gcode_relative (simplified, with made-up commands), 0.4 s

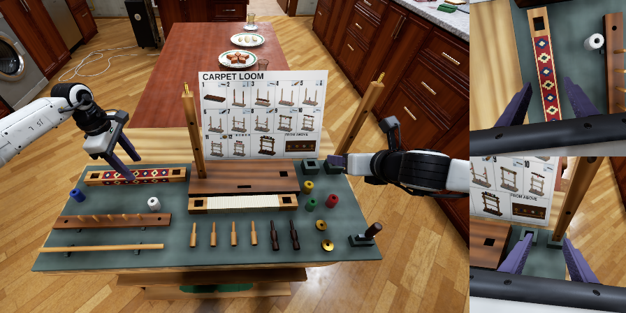R 554 -310 139, 71 2 -71, 3 -100 0, 60. L 574 317 78, 1 -17 -99, -100 -5 -1, 64. Base. Head 0 49. Camera 148 0 613, 66 0 -75, 0 -100 0

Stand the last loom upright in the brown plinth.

T1 G91 G1 X10.7 Y-25.2 Z-2.2
